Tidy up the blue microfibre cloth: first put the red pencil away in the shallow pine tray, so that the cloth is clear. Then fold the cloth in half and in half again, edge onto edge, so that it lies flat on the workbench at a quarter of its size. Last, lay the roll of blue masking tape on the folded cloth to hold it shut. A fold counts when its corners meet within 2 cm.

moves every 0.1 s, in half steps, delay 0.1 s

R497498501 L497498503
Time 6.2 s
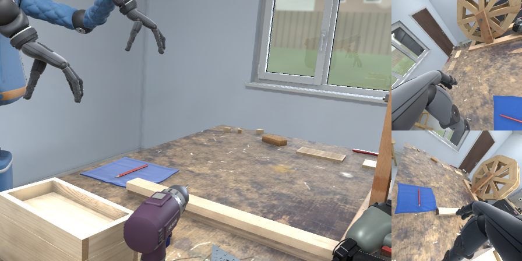C513 R411539487500600500597500525096t517487622i529606624m506607625r482607621e355435437 L455508590500600500403500475096t517513622i529394623m506393625r482393621e386487642

Rm500498500
Rm500481499r501490501
Rm500456486r504458495
Ri500499500m500444464r505437468
Rm500457457r504447448 L497496501
Rm500480468r501475453
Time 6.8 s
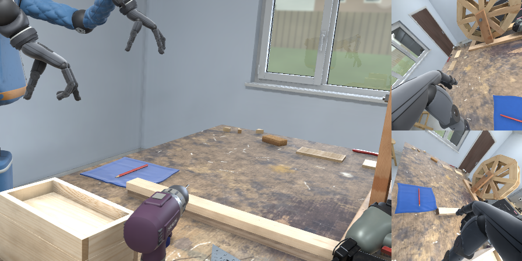C513 R411539487499600500597500525076t517487622i529605624m506555602r487552605e355435437 L455508590500600500403500475096t517513622i529394623m506393625r482393621e386487642

hold
Rm500498493r500500492
Rm500500495r500500497
hold
Lr501511502
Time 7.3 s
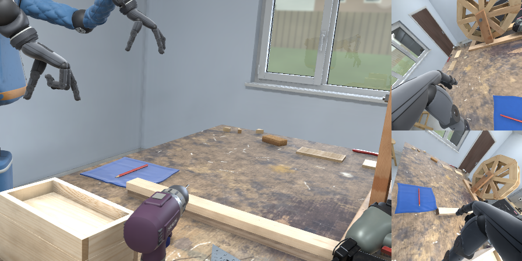C513 R411539487499600500597500525071t517487622i529605624m506544576r487540567e355435437 L455508590500600500403500475096t517513622i529394623m506393625r482393621e386487642

Lr504542495
Lr505563468
Lr504553450
Lr501526455
hold
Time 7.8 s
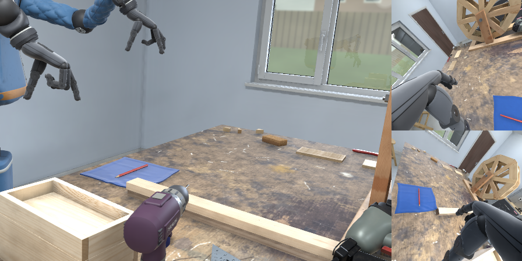C513 R411539487499600500597500525071t517487622i529605624m506544575r487540567e355435437 L455508589500600500403500475096t517513622i529394623m506393625r487459584e386487642

Lr500501493
R497496503i500499501 Lr500499495
R509506519500506500500t500506502i499489502 L502500505500508500500t500494502i499506501m500506500
R526520549500514500500t500511502i498483500 L509504509500520500500t500489502i499511501m500512500
R532526565500518500500t500512502i499486499 L516506514500524500500t500488502i499511501m500512500
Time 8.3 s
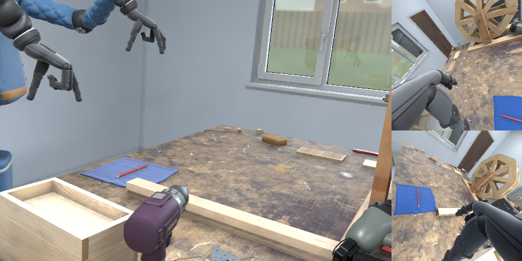C513 R413540490499600500598500521065t517490623i528599625m506544575r487540567e357437436 L456508590500600500402500480096t517510623i529398625m506396625r487460567e386487643

R529524562498520499500t500511500i499490493 L517506512498524499500t500488500i499512500m500512500
R525520555499518497500t500510494i499490486 L513504510498524499500t500490500i499512500m500512500
R524520553501518498500t500509491i499489486 L511504509500524500500t500491500i499511500m500512500
R527524556500518500500t500511485i499490491e517678534 L513504510500524500500t500489500i499511500m500512500
R531526562498518499500t500511488i499490497e534656557 L517504512499526497500t500490500i500505500m500506500
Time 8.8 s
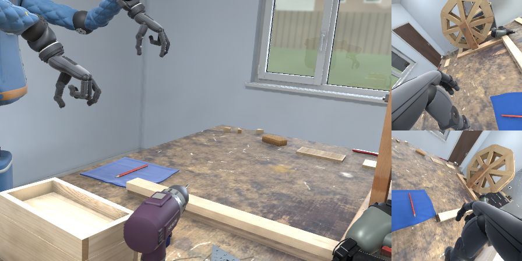C513 R422547506499600501600501503036t517508618i527577610m506544575r487540567e365477433 L461511592499600500400499504060t517493624i527416625m506416625r487460567e385488647

R538528572499520497500t500511492i499494499e544640577 L519506515498530499500t500491500i500505500m500505500
R542532583499524497500t500510497i499495500e549632599 L521510516500532500500t500500499
R544536588500526500500t500505499i500496500e552614613 L520508514498532499500t500491499i499508499m500508499r500500498
R544536588500528500500 L517504512498528499500t500498500i500502500m500502500r500501500
R544536588498528499500t500501500 L509502509501518498500t500491499i500504499m500504499r500500499
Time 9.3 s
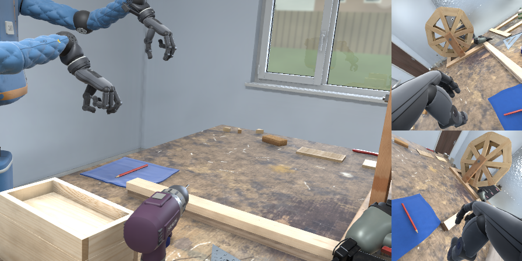C513 R434557527499600500598501481017t517522608i526568609m506544575r487540567e376515456 L467513596499600500405500532040t517482623i526426624m506425624r487460566e384487649

R544534588499526497500t500502500 L501498503501508498500t500502500i500498500m500498500r500500501
R544534588501526498500t500503500
R544536586501526498500t500500499i500499499
R542534583501524498500t500503499i499496498m500500498r500500498
R537530574499522497500t500501500i500501500m500499500r500500501e525500599
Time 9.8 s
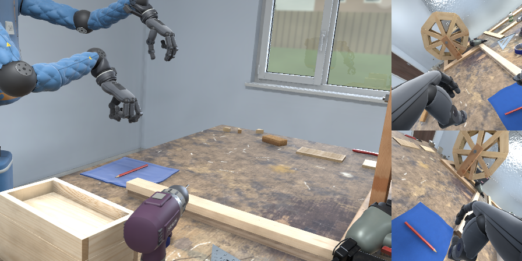C513 R447568551499600500590501457014t517524607i526566609m506544575r487540567e387529489 L469514596500600500407500538041t517482623i526425624m506424624r487460567e385487649

R524518548499516497500i500501501m500500501r500500501
R509506519m500500501r500500501
hold
R497498497
hold
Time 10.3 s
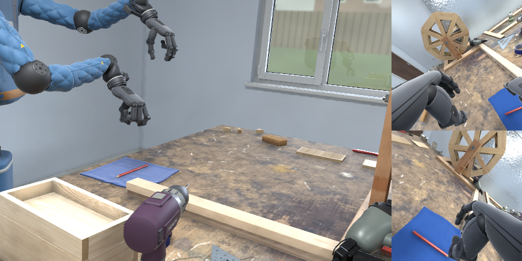C513 R452572559500600499586499449013t517526607i526566609m506544575r487540567e390529504 L468514596500600500407500538041t517482623i526424624m506424624r487460567e384487649

hold
hold
R498496499 L496496500
hold
L495496502
